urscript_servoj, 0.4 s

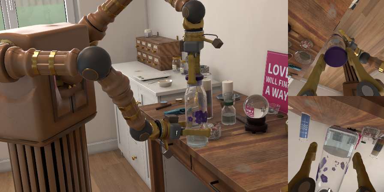R joints 95 -11 33 86 -30 55 -24, 526 161 129, 63 75 -18, -76 64 0, 100. L joints 136 12 31 83 -32 -65 -143, 524 159 305, -3 0 -100, 11 -99 0, 56. Torso joints 429. Camera 950 -1051 591, -44 86 -26, 90 43 -8
servoj([1.6501, -0.1879, 0.5732, 1.4927, -0.5207, 0.9585, -0.4187]) # right
rq_move(0) # right
servoj([2.3702, 0.2077, 0.5356, 1.4408, -0.5539, -1.1401, -2.4951]) # left
rq_move(112) # left
set_torso([0.429])

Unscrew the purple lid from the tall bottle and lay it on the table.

servoj([1.6520, -0.1903, 0.5750, 1.4924, -0.5148, 0.9557, -0.4212]) # right
rq_move(104) # right
servoj([2.3726, 0.2077, 0.5361, 1.4409, -0.5536, -1.1424, -2.4947]) # left
rq_move(136) # left
